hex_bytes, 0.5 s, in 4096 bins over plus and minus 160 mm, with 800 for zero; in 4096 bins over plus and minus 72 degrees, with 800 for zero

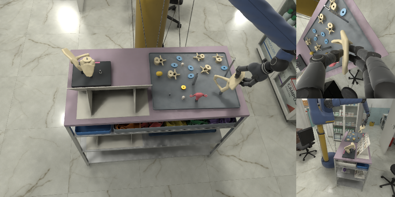R 581 1087 789, -29 90 31, 75 42 -52, 8, tips 0 -15 176, 15 15 178, -15 15 178. Base. Camera 2159, 5 86 51, 100 -6 0

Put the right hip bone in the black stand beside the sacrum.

8147406C97F580E7F8FFF800800800800800800800800800800800800
